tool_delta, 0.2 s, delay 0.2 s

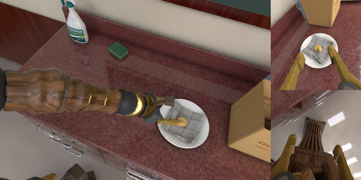R -147 432 -23, 0 100 -1, 39 -1 -92, 100. L 150 523 244, 77 62 17, 22 0 -98, 64. Camera 1574, 5 85 53, 100 -6 0

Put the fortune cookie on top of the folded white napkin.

done
